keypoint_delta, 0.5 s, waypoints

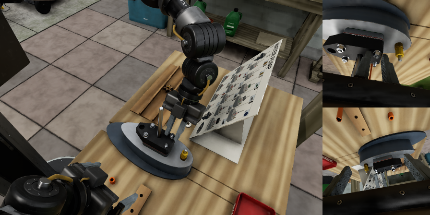R -87 476 160, 35 81 47, -80 0 60, 110. L 62 524 326, -26 89 -38, 82 0 -57, 22. Base. Camera 1468, 4 77 63, 100 -5 0

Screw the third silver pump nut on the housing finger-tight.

R500500500 L496500504509499496505499490 B500500500
